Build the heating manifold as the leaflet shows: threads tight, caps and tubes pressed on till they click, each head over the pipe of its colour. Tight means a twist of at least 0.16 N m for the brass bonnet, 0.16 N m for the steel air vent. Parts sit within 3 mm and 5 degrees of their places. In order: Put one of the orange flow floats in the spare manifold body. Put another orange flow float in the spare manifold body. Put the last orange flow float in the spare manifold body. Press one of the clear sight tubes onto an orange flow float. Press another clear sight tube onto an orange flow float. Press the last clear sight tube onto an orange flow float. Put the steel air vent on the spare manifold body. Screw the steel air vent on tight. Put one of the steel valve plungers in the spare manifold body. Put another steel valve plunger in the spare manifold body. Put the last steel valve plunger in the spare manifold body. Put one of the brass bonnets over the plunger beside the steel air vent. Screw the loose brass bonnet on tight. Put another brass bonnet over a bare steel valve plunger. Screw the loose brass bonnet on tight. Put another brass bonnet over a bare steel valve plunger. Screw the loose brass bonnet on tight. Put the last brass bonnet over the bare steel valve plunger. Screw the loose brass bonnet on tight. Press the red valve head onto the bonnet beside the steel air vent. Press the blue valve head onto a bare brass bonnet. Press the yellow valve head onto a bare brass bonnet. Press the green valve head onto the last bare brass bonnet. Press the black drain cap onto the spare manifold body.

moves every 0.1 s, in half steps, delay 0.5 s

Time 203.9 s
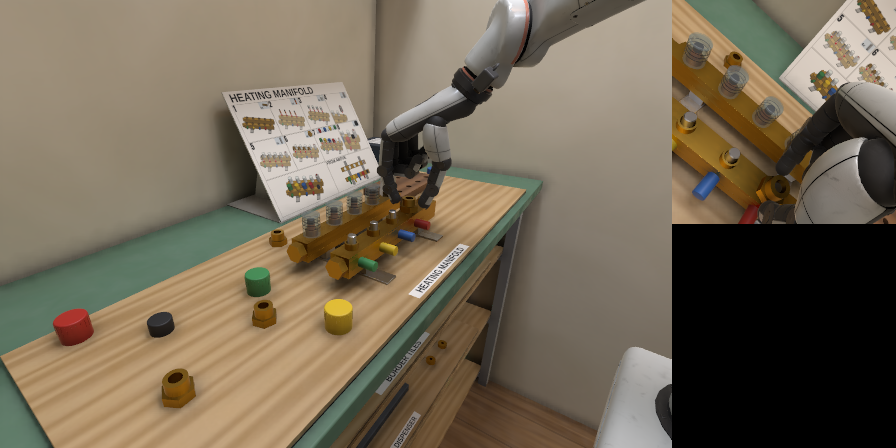C524 R533556409500600501411500546017t521540676i522594678m509561605r486557594l470555584e617464312

R500500500497418500500
R501500501497410500500
R501500501496418499500
R500500500494434498500i500498500
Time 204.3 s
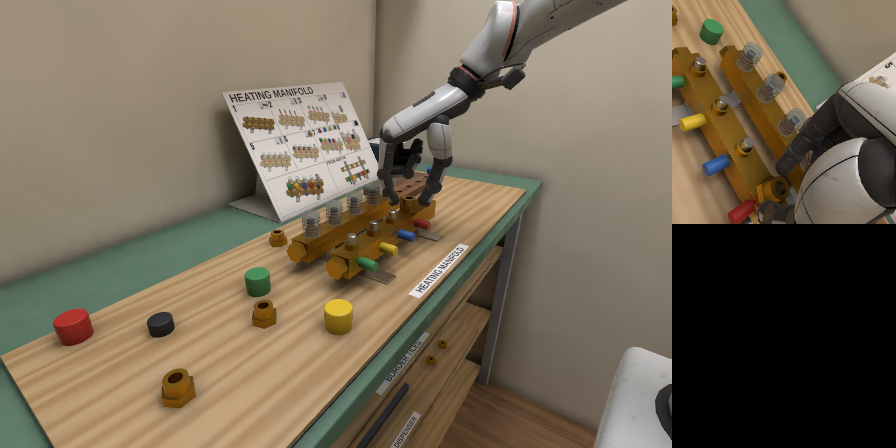C524 R533556409500600501400500506017t521540676i522594678m509561605r486557594l470555584e612464321

R499500499496458496500t500506500i500493500
R500500500497478497500t500511500i501488500
R500500500499490499500t500511500i501488500
R501500499499496499500t500498500i501493500
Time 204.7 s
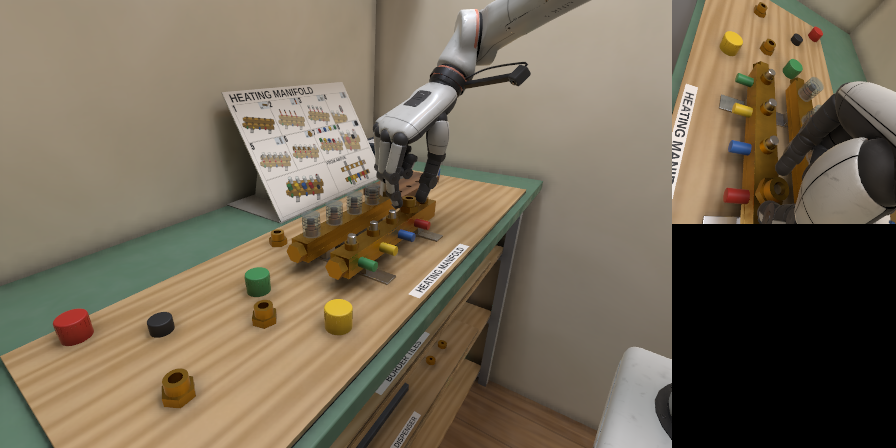C524 R533556409499600502416500446017t521540676i522594678m509561605r486557594l470555584e604466338

R500500497499518499500t500504498i500494497m500500499r500500499
R500500500499546499500t501512496i502487495m500500496r500500496l500501497
R503500500500570500500t502522494i503482493m500499495l501500496
R503498500501588501500m500500495r500500496l501501496
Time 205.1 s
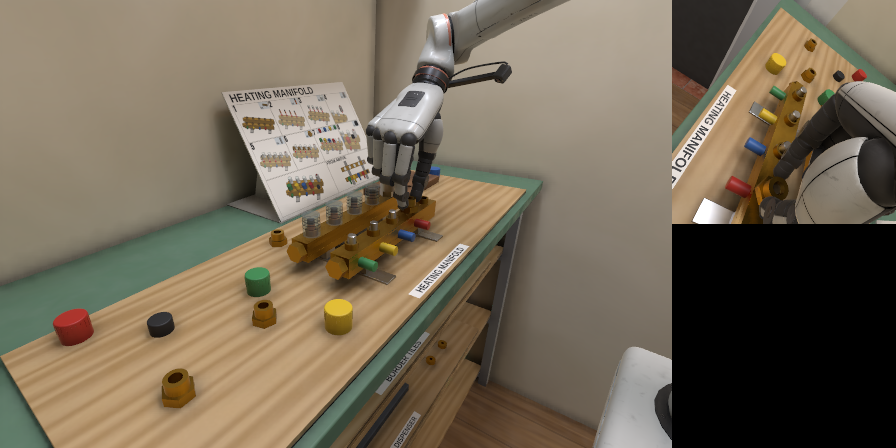C524 R533556409499600500434500425008t522545677i522587679m509561606r486557594l470555584e598470347

R504498498503592503500t503521494i503481494m500500495r500500496l501501496
R503498497503586503500m500500495r500500496
R503498497504580501500m500500496r500501496l500501497
R503498497504572501500t504519494i502480493m500500496r500501496l500501497
